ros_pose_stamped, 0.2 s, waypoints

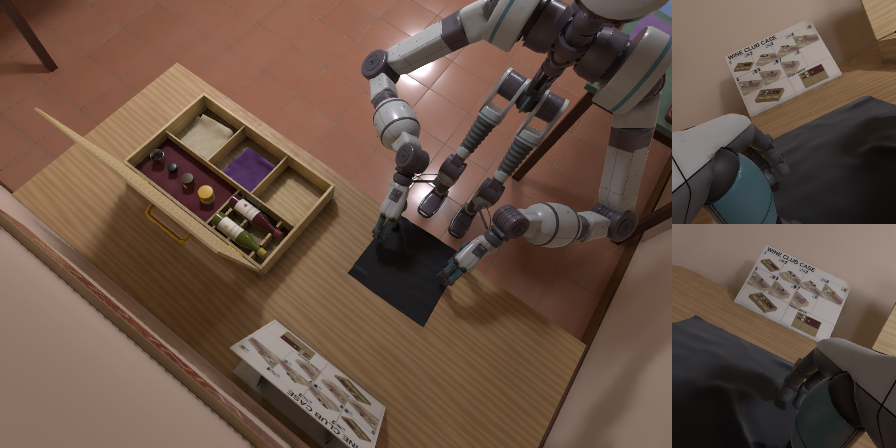R 699 -144 850, 26 17 -95, 97 -1 26, 55, tips 22 22 153, 30 98 155, 5 98 155. L 698 91 850, 25 -18 -95, -97 2 -26, 56, tips 22 -22 153, 30 -98 155, 5 -98 155. Base. Camera 1333 -40 2197, -37 -17 -91, -58 81 8
right_pose: {position: {x: 0.6993, y: -0.1438, z: 0.8496}, orientation: {x: 0.694, y: 0.702, z: 0.153, w: 0.033}}
right_gripper: {position: 0.0553}
right_thumb: {thumb_x: 0.0224, thumb_y: 0.0219, thumb_z: 0.1530}
right_index: {index_x: 0.0301, index_y: 0.0975, index_z: 0.1546}
right_middle: {middle_x: 0.0054, middle_y: 0.0978, middle_z: 0.1546}
left_pose: {position: {x: 0.6976, y: 0.0913, z: 0.8499}, orientation: {x: -0.683, y: 0.713, z: -0.156, w: 0.028}}
left_gripper: {position: 0.0557}
left_thumb: {thumb_x: 0.0220, thumb_y: -0.0216, thumb_z: 0.1532}
left_index: {index_x: 0.0301, index_y: -0.0975, index_z: 0.1546}
left_middle: {middle_x: 0.0053, middle_y: -0.0979, middle_z: 0.1549}
base: {forward: 0.0000, left: 0.0000, turn_left: 0.000}

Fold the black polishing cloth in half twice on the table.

right_pose: {position: {x: 0.6854, y: -0.1419, z: 0.8436}, orientation: {x: 0.695, y: 0.702, z: 0.152, w: 0.034}}
right_gripper: {position: 0.0666}
right_thumb: {thumb_x: 0.0205, thumb_y: 0.0112, thumb_z: 0.1540}
right_middle: {middle_x: 0.0055, middle_y: 0.0971, middle_z: 0.1545}
left_pose: {position: {x: 0.6857, y: 0.0936, z: 0.8439}, orientation: {x: -0.683, y: 0.713, z: -0.155, w: 0.029}}
left_gripper: {position: 0.0669}
left_thumb: {thumb_x: 0.0201, thumb_y: -0.0101, thumb_z: 0.1532}
left_middle: {middle_x: 0.0053, middle_y: -0.0980, middle_z: 0.1549}
